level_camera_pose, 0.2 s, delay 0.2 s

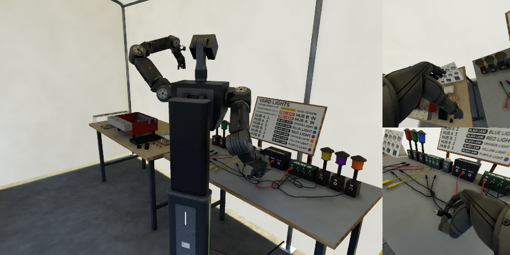R 336 684 1323, -42 85 32, 60 0 80, 2, tips 14 27 90, 17 46 92, 6 38 53, -8 36 47, -18 35 43. L -69 105 1854, 0 100 0, -38 0 -93, 81, tips 13 10 103, 18 -89 104, 3 -90 105, -11 -90 102, -24 -88 86. Base. Camera 1570, 0 28 96, 100 0 0
R584671581458585532560500580002t500500500i500500500m500500500r500500500l500500500 L483526714500600500462500407081t500500500i500500500m500500500r500500500l500500500 B500500500

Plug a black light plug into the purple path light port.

R598671572467585541578500563000t502512494i500490494l501499501 L483526713500600500462500407081
